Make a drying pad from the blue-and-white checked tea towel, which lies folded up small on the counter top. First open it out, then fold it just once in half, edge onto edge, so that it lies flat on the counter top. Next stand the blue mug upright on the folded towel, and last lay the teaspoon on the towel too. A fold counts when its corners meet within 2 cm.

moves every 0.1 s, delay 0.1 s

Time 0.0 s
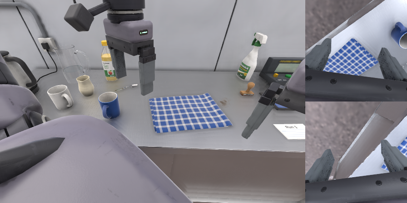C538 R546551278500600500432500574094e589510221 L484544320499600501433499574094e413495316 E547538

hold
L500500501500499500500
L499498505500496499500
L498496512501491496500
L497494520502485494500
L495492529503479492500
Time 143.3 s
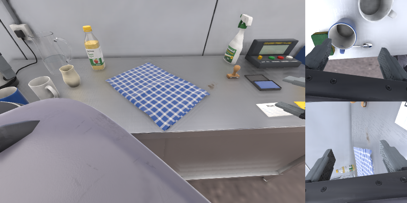C543 R611576341472524593516597480090e600566222 L362566350500600500597499476093e377521280 E542543

R521506519505516521500 L488526499
R513504511503511513500 L498517500
R505501504 L500506500
hold
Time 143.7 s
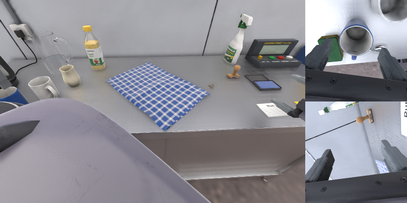C543 R619579347487512598485598486094e594569228 L355575349500600500596500473093e376524280 E542543

R500500500
R500501498
R505503487
R510507474
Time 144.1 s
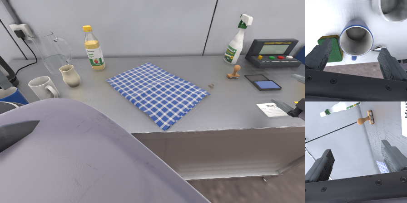C543 R619579347488512599485598486094e594569228 L355575349500600500596500473093e376524281 E542543

R515509463
R517511458
R518514457
R517519460500499501500
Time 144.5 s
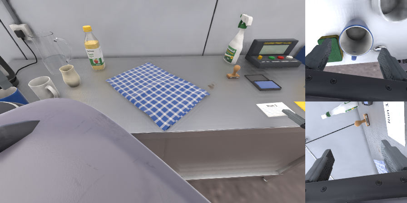C543 R625582334489512599485598486094e600574214 L355575349500600500596500473093e376524281 E542543

R515529468497498503500
R513537478494498504500
R509538486494498504500
R506533492495498504500
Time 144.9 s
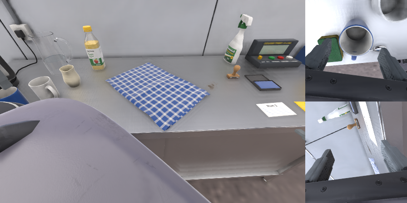C543 R631594320487516598482597482094e602579204 L355575349500600500596500473093e376524281 E542543

R505527495495498503500
R505520497496499502500
R502512498
hold
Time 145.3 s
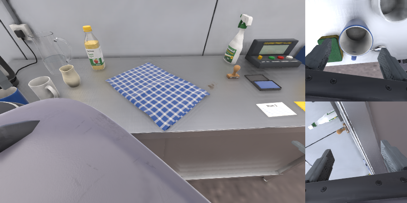C543 R633605317483521596478594475094e600580208 L355575349500600500596500473093e376524281 E542543

L500500500
hold
R501499501
R502491505
R502484508
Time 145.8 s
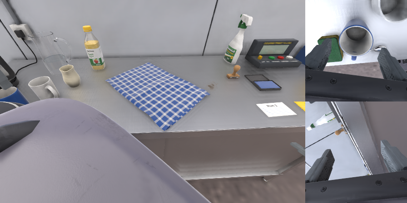C543 R634606317483522596478594475094e600580208 L355575349500600500596500473093e376524281 E542543

R502487506
hold
R500499500
hold
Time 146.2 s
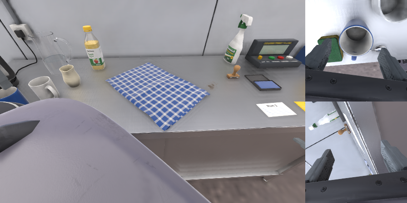C543 R634602319483522596478594475094e601578210 L355575349500600500596500473093e376524281 E542543

R500500500
R499499499 L501498501e499503501
R494488493 L508486503500498500500
R488476485 L518475506500495500500
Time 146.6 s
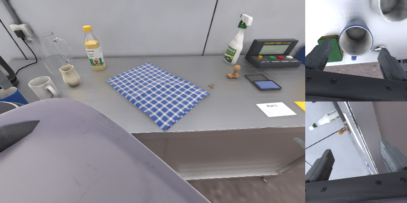C543 R634602319483522596478594475094e601578209 L355575350500600500596500473093e376525281 E542543

R481467478 L533475508500490500500
R476464476499500500500 L544482509500485499500
R472466477493499499500 L551491511500482499500
R470471478486499498500 L553497510500481499500e502498508
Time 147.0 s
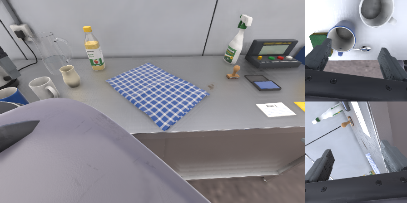C543 R627590311484523596478594474094e606575192 L368566353500600500599500486093e377521282 E542543

R468474478481499497500 L556499511500481499500
R467476478479499497500 L556499511500480500500
R466477477477499497500 L555499511500480500500
R465477477477499497500 L555500511500481499500
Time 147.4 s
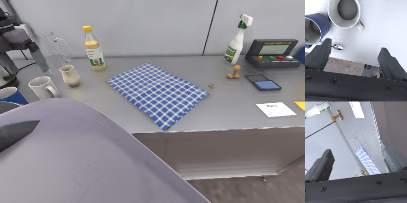C543 R614578302484545588482586452094e614554182 L390565357499600500599500514093e378519286 E542543

R465475476477499496500 L555501511500480499500
R465475477477499496500 L555502511500480499500e509505530
R469478479480499497500 L554507513500480499500e510510533
R474482483483499497500 L553511516500480499500e513515538
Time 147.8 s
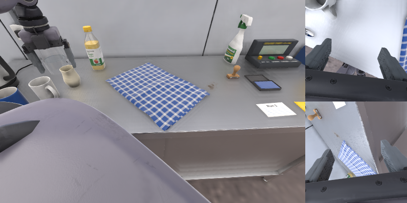C543 R599568292486572569486567427094e615540183 L413565361499600500591500541093e382519297 E542543

R484489490489499498500 L552515517500479499500
R494496497 L550517518500479500500
L550518518499479500500
L549518517499480499500
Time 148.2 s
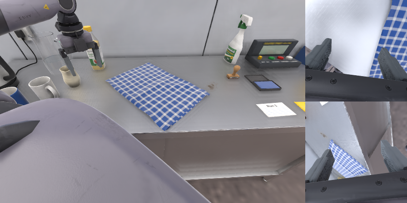C543 R592563287488582556488555417094e614534187 L435570367500600500575500566093e389527314 E542543

L549519517500480499500
L550519518500479500500e545547536
L551517518500479501500e547530530
L552516517500480501500e544516524
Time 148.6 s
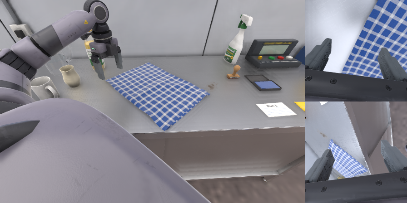C543 R592563287488582556489555417094e614534187 L456578375500600499552500585093e405549331 E542543

L550517517500481500500e541505520
L549518518501480500500e539498517
L549519518501480500500e541500514
L549521517501479500500e544505511
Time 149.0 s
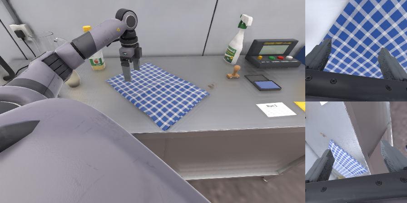C543 R592563287488582556489555417094e614534187 L477584382500600500525500597093e423552340 E542543

R500500500 L543525514500481500500e541508507
L534528510500484500500
L523530506500488500500
L514528504501492499500
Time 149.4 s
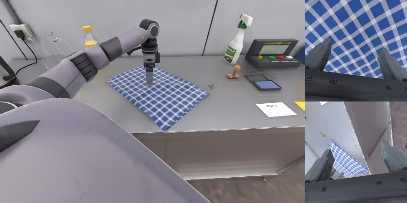C543 R592563287488582556489555417094e614534187 L496594388499600500498500600093e441555343 E542543

L506525502
L501519501
L500511500500500500500
hold
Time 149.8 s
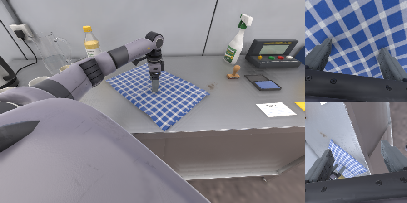C543 R592563287488582556489555417094e614534187 L499604389500600500491500600093e444559343 E542543

hold
hold
L499502500
L499506499
L500508499
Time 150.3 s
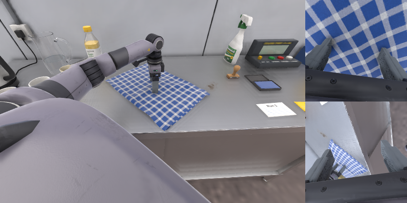C543 R592563287488582556489555417094e614534187 L499605389500600500491500600093e444559343 E542543

L500508499
L500507499
L500506499
L500506499499501500500
L500505499499504500500
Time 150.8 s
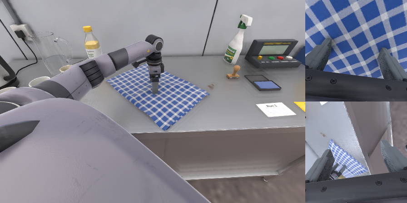C543 R592563287488582556489555417094e614534188 L499606389500600501491499600093e444559343 E542543

L500505499499508500500
L500505499499512500500
L499505499499514500500
L499505500499516500500
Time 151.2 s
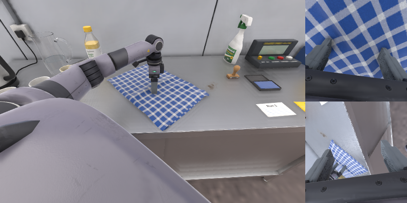C543 R592563287488582556489555417094e614534188 L500606389501600501503499600093e444559343 E542543

L499505500499518501500
L500504499499519501500
L500505498499520500500
L499505498499520500500
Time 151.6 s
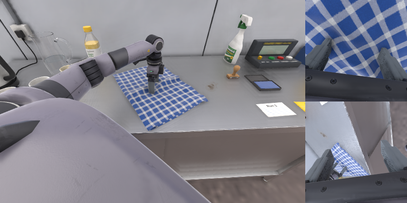C543 R592563287488582556489555417094e614534188 L500605388500600501528499596093e444559343 E542543

L499504498499520500500
L499504497499520500500
L499505497499520500500
L499504497499520500500
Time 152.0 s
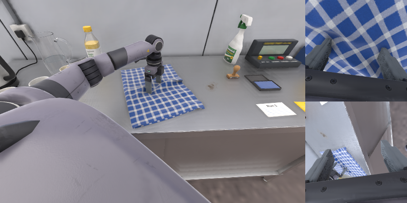C543 R592563287488582556489555417094e614534188 L500606388501600500553499585093e443558343 E542543

L499504496500520501500
L500504495500519501500
L499504494499520500500
L499504494499520500500
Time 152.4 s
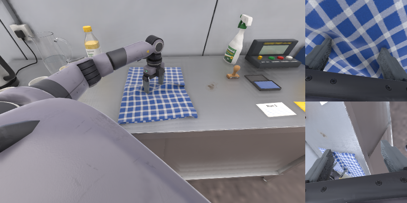C543 R592563287488582556489555417094e614534188 L500606386500600501574499567093e442558343 E542543

L499505494499518500500
L499504494499517500500
L499504495500514500500
L499505496500511500500
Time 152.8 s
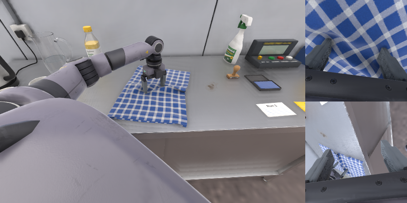C543 R592563287488582556489555417094e614534188 L499606384501600500588499547093e440558343 E542543

L499505497
L499505498499503500500
hold
hold
